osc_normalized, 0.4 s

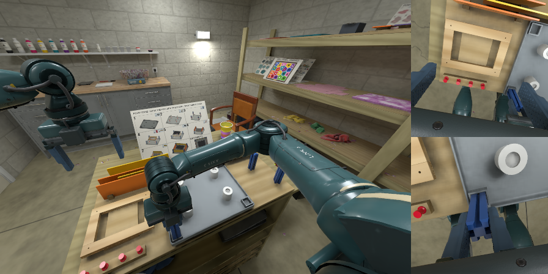R 334 -27 104, 0 0 -100, 2 -100 0, 24. L 488 131 283, 0 0 -100, 0 -100 0, 110. Base. Head -23 33. Camera 112 -35 537, 77 -33 -54, -39 -92 0

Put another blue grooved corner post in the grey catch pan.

[0.001, 0.000, 0.028, 0.000, 0.000, 0.000, 0.24, -0.190, 0.138, -0.002, 0.000, 0.000, 0.000, -1.00, 0.000, 0.000, 0.000, 0.000, 0.000]
